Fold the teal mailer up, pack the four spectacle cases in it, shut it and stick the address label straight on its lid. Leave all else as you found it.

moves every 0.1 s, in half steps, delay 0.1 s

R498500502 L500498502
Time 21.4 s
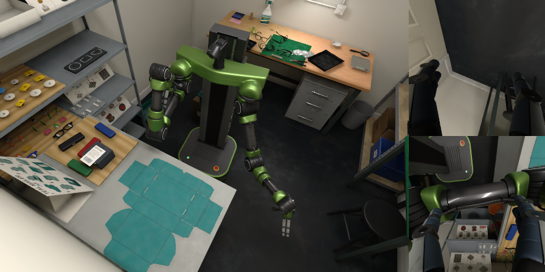C553 R466724491500600500464500407126t500425646i512574647m488574647e451750449 L648840351520588456540533585126t500575645i512426647m488426647e602809439

R498496502 L500494502
R498490502e500494500 L500488502e500490498
R500480504e500482500 L500476502e500478498
R500468504e500470500 L500466502e500466500
R500456504e500460500 L500454502e500454500
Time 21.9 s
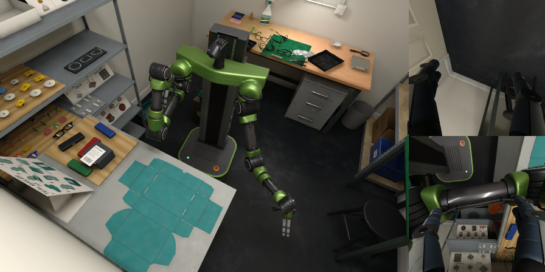C553 R466722491500600500464500407126t500425646i512574647m488574647e451747449 L648839351520588456540533585126t500575645i512426647m488426647e602807439

R500446504e500448500 L498442502e500446498
R498434502e500438500 L498432502e500440496
R498430502e500434500 L498428502e500438496
R498434504e500436500 L500432502e500438496
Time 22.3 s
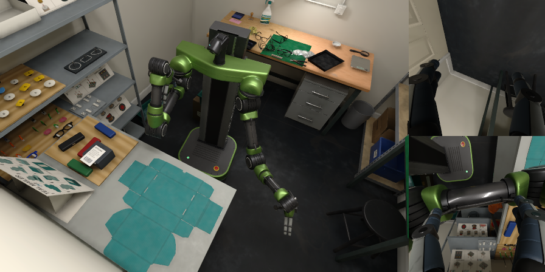C553 R466712491500600500464500407126t500425646i512574647m488574647e451738449 L648828351520588456540533585126t500575645i512426647m488426647e602798439

R500440504e500442500 L500436502e500440498
R500442504e500444500 L500438502e500442498
R500444502e500448500 L500442502e500444498
R498446502e500450500 L500444502e500444498
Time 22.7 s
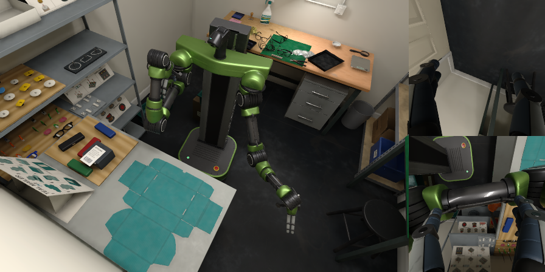C553 R466703491500600500464500407126t500425646i512574647m488574647e451728449 L648819351520588456540533585126t500575645i512426647m488426647e602789438

R498444502e500448500 L498442502e500444498
R498444504e500448500 L498442502e500444498
R498444504e500448500 L498442502e500444498
R500446504e500450500 L500444502e500444500
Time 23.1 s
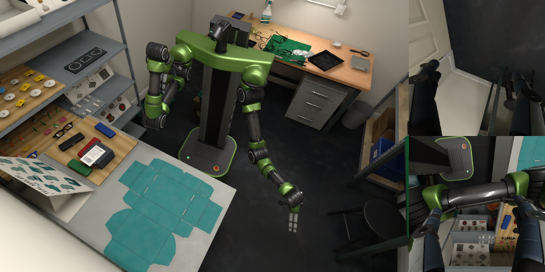C553 R466695491500600500464500407126t500425646i512574647m488574647e451720449 L648811351520588456540533585126t500575645i512426647m488426647e602781438

R500448504e500450500 L500444502e500444500
R500444504e500448500 L500442502e500442498
R498444504e500448500 L500442502e500442500
R498442504e500446500 L498440502e500442498
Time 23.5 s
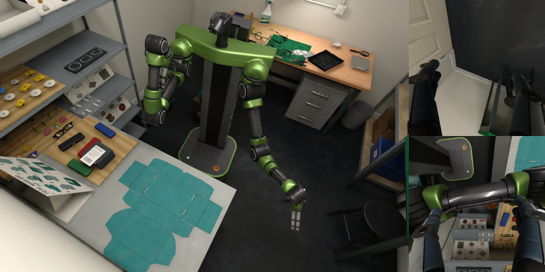C553 R466687491500600500464500407126t500425646i512574647m488574647e451711449 L648803351520588456540533585126t500575645i512426647m488426647e602772438

R498446504e500450500 L498444502e500444500
R498446502e500448500 L498444502e500444498
R500446502e500448500 L500444502e500444498
R500446502e500448500 L500442502e500444498
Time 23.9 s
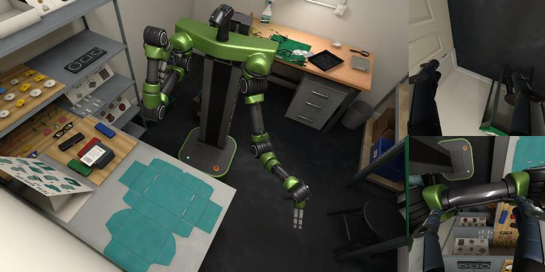C553 R466678491500600500464500407126t500425646i512574647m488574647e451702449 L648794351520588456540533585126t500575645i512426647m488426647e602764438

R500446504e500450500 L500444502e500444500
R498444504e500448500 L500442502e500444500
R498446504e500450500 L500444504e500444500
R498444504e500448500 L498442504e500444500
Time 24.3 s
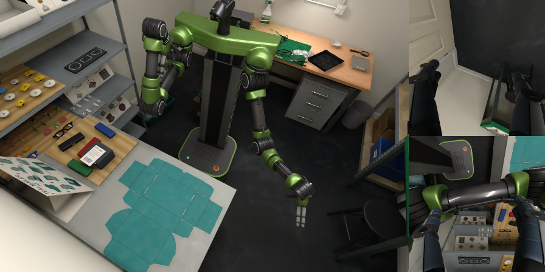C553 R466669491500600500464500407126t500425646i512574647m488574647e451694449 L648785351520588456540533585126t500575645i512426647m488426647e602755438

R498446504e500450500 L498444504e498444500
R500452504e500456502 L498450502e498444500
R500462504e500466502 L500460502e498450500
R500476504 L500472502e498464500
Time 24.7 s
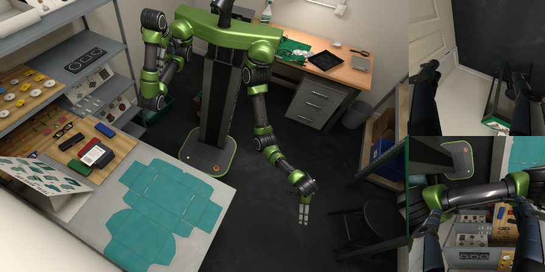C553 R466662491500600500464500407126t500425646i512574647m488574647e451686449 L648778351520588456540533585126t500575645i512426647m488426647e602747439

hold
R498494502
hold
hold
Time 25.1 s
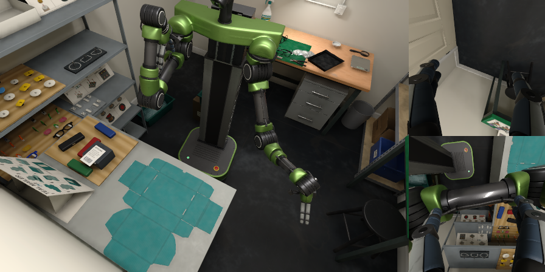C553 R466660491500600500464500407126t500425646i512574647m488574647e451685449 L648776351520588456540533585126t500575645i512426647m488426647e602744439

hold
hold
R498494504 L498494502
R498488504e500490500 L498486502e500488498
R498476504e500480500 L498474502e500476498
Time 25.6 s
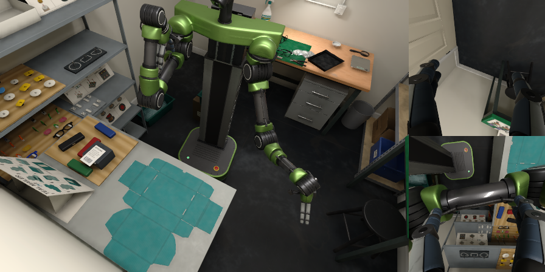C553 R466659491500600500464500407126t500425646i512574647m488574647e451684449 L648775351520588456540533585126t500575645i512426647m488426647e602744439

R500464504e500468500 L500462502e500462498
R500454504e500456500 L500450504e500452498
R500442504e500446500 L500440504e500446498
R498434504e500438500 L500432504e500442496
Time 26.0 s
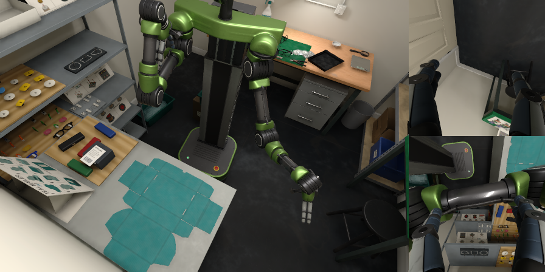C553 R466652491500600500464500407126t500425646i512574647m488574647e451678449 L648769351520588456540533585126t500575645i512426647m488426647e602738439

R498434504e500436500 L498432502e500440496
R498438504e500442500 L498436502e500440496
R498442504e500444500 L498438502e500440498
R498442504e500446500 L498440502e500440498
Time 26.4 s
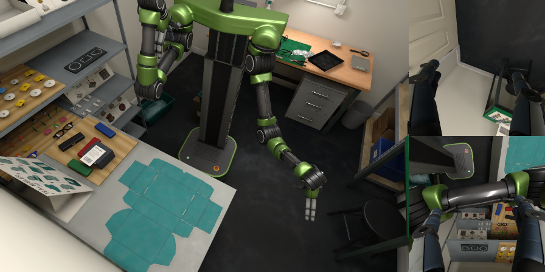C553 R466642491500600500464500407126t500425646i512574647m488574647e451668449 L648759351520588456540533585126t500575645i512426647m488426647e602729438

R500440504e500444500 L500438502e500440498
R500442504e500446500 L500440504e500442498
R500444504e500448500 L500442504e500442498
R498444504e500448500 L500442504e500442498
